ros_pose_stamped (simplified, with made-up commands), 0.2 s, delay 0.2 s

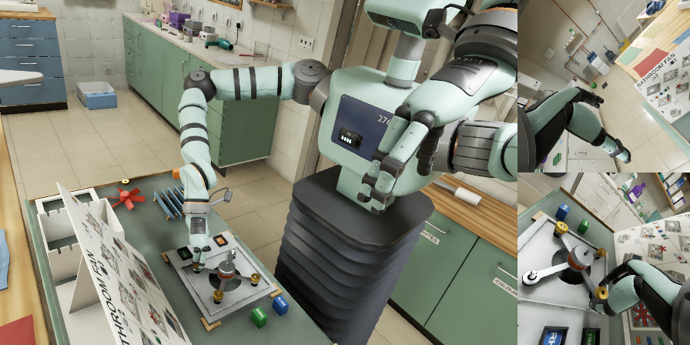R 458 -116 904, 0 -2 -100, 53 85 -1, 13, tips 14 22 104, 14 59 105, 6 38 53. L 511 267 1368, 0 0 -100, -100 0 0, 81, tips 13 10 103, 18 -89 104, 3 -90 105. Base. Camera 797 367 1512, -62 -60 -51, -75 65 14
right_pose: {position: {x: 0.4583, y: -0.1155, z: 0.9038}, orientation: {x: 0.278, y: 0.961, z: -0.008, w: 0.002}}
right_gripper: {position: 0.0133}
right_thumb: {thumb_x: 0.0136, thumb_y: 0.0223, thumb_z: 0.1039}
right_index: {index_x: 0.0143, index_y: 0.0585, index_z: 0.1050}
right_middle: {middle_x: 0.0058, middle_y: 0.0379, middle_z: 0.0530}
left_pose: {position: {x: 0.5109, y: 0.2669, z: 1.3683}, orientation: {x: -0.707, y: 0.707, z: -0.001, w: 0.001}}
left_gripper: {position: 0.0806}
left_thumb: {thumb_x: 0.0127, thumb_y: 0.0103, thumb_z: 0.1033}
left_index: {index_x: 0.0178, index_y: -0.0890, index_z: 0.1043}
left_middle: {middle_x: 0.0034, middle_y: -0.0895, middle_z: 0.1052}
base: {forward: 0.0000, left: 0.0000, turn_left: 0.000}

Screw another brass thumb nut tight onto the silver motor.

right_pose: {position: {x: 0.4617, y: -0.1161, z: 0.9057}, orientation: {x: -0.059, y: 0.998, z: -0.003, w: 0.003}}
right_gripper: {position: 0.0131}
right_thumb: {thumb_x: 0.0137, thumb_y: 0.0225, thumb_z: 0.1039}
right_index: {index_x: 0.0134, index_y: 0.0565, index_z: 0.1050}
right_middle: {middle_x: 0.0058, middle_y: 0.0379, middle_z: 0.0540}
left_pose: {position: {x: 0.5108, y: 0.2672, z: 1.3683}, orientation: {x: -0.707, y: 0.707, z: -0.001, w: 0.001}}
base: {forward: 0.0000, left: -0.0001, turn_left: 0.000}
